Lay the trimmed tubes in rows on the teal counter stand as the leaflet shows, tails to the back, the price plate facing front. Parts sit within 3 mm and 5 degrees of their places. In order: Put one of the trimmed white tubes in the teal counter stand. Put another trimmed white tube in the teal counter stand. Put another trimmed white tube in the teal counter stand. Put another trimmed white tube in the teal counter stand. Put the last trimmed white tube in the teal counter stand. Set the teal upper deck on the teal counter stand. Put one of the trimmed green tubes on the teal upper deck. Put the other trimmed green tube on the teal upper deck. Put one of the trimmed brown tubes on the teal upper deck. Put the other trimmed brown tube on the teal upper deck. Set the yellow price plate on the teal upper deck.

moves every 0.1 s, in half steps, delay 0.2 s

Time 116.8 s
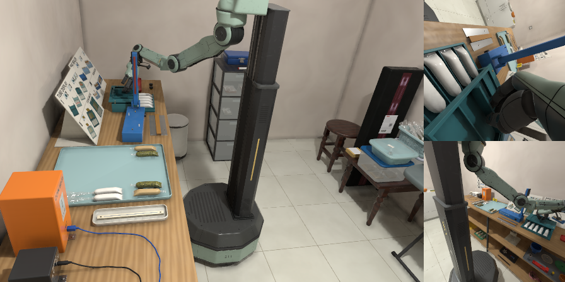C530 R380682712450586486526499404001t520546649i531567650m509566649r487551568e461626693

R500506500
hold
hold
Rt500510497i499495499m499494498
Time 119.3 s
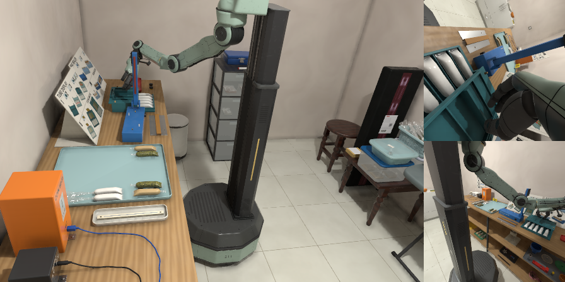C530 R380675712450586486526500404024t519534649i531577650m508578649r487549580e461626693

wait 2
Rt500495501i499507502m500496498
Rt500481502i497523503m499482483
Rt500466501i494534501m499474461
Rt501464499i491536497m500480454
Rt500471496i493524495m501496465
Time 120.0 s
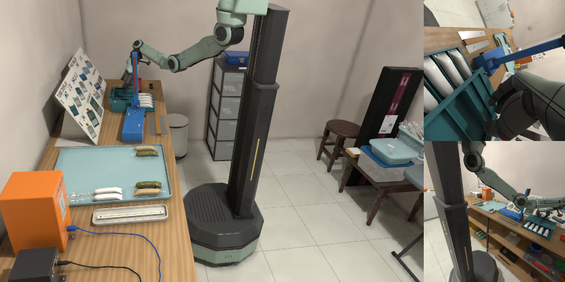C530 R380675712450586486526499404038t519522651i529594653m507564637r487549580e461626693

Rt500485497i495512497m501500482
hold
Rm500500495
Rm500501497
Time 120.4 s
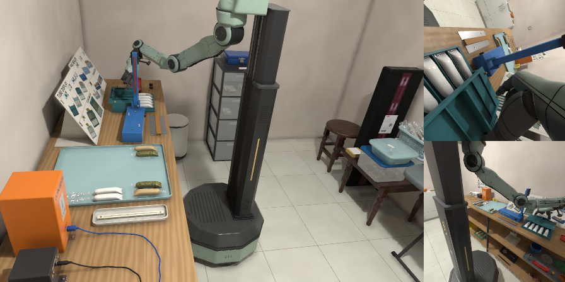C530 R380675712450586486526499404082t519487648i520625648m508552593r487549580e461626693

R500500500
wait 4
R500498500
R500488500e500486500
R500472500e500470500
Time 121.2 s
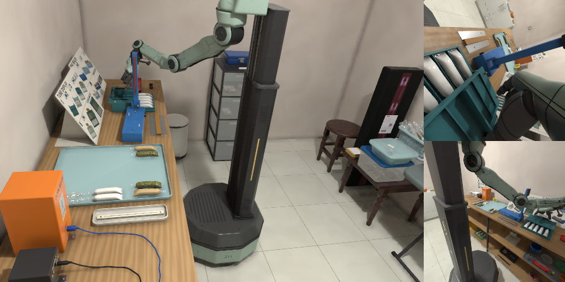C530 R380675712450586486526499404083t519487647i520625648m508552590r487549580e461626693

R500462500e500460500
R502462499e500460500
R502470499e500468500
R500486500
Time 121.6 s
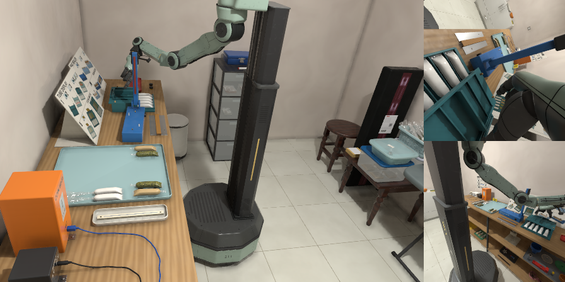C530 R380668712450586486526499404083t519487647i520625648m508552590r487549580e461618693

hold
hold
hold
hold
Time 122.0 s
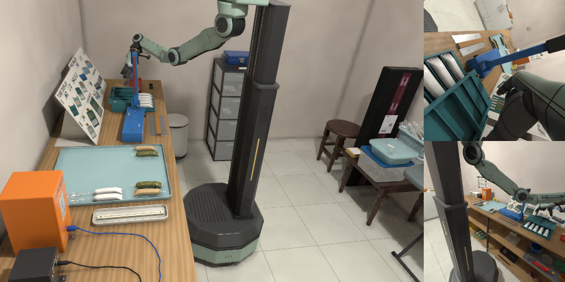C530 R380665712450586486526499404083t519487647i520625648m508552590r487549580e461617693

R509492498500504503500t500505501i499493501
R519486498499510508500t500509501i499490501
R530496496499512514500t500511501i500489501
R540508492501514517500t500510500i500490500
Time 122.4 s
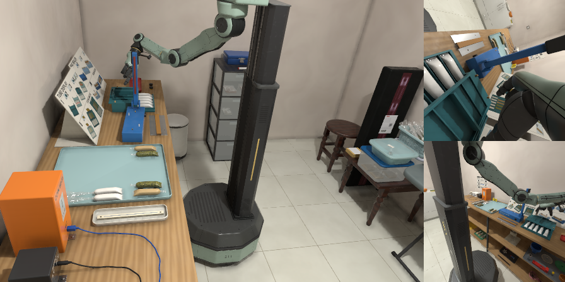C530 R382664712447584488523500403074t519492649i519618649m508553590r487549580e464621692

R544514490501516517500t500510500i500490500
R549516488501516517500t500510500i500490500
R562520480502514519500t500511500i500490500
R575522477504512520500t500511500i500489500
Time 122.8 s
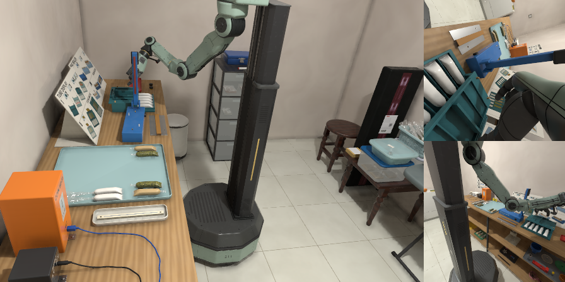C530 R391666710436577496511504401054t519506649i519605650m508553590r487549580e479638684

R585520468504508517500t500510500i500489500
R597518454506500513500t500510500i500489500
R596518437505498509500t500509500i500490500
R579518417503496503500t500510500i501489500
